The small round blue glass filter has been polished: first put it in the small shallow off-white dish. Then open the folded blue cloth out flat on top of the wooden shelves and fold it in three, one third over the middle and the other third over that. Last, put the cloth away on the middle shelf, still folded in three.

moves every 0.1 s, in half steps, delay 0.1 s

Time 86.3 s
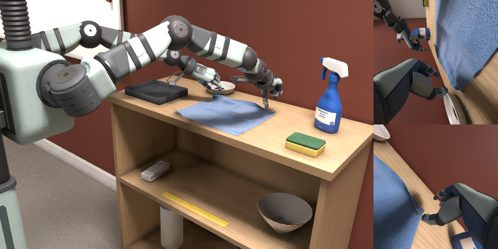C524 R575609553521595523562469572029t513511604i513568606m506536563r492533556e493542498 L528607587547572551419512557020t512483604i513438605m505463562r492466555e419555564

R471500528509514493500 L479484486492488505500
R464504536510520491500 L475480482489486507500
R465510536510520489500 L470478476487482508500e491468497
R472516535510518489500 L469480474484478509500
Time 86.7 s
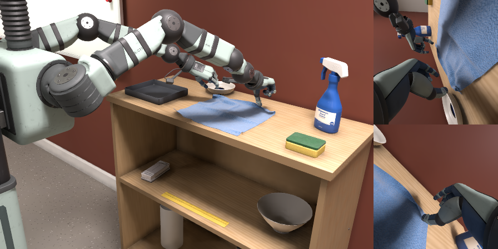C524 R570610559528592526568462563029t513511604i513568606m506536563r492533556e487539503 L525605584540577550414513549020t512483604i513438605m505463562r492466555e418549563

R488520528507516492500 L470484472484476509500
R503518522504512495500 L470488472484476509500
R515510518503506497500 L473492475485478507500
R522504516 L476494478485480505500
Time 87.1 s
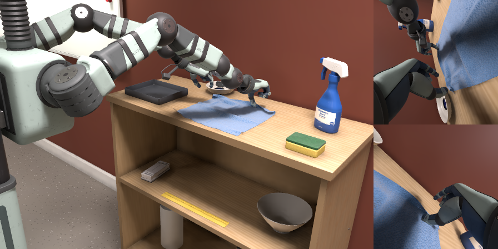C524 R569614564535589527571455554029t513511604i513568606m506536563r492533556e483542509 L518602578527585546406512532020t512483604i513438605m505463562r492466555e416542561

R528500512501502498500 L475496480485480505500
R531498509 L477496481485480505500
R531498503 L477496481487480506500
R531498496 L480496480487482506500
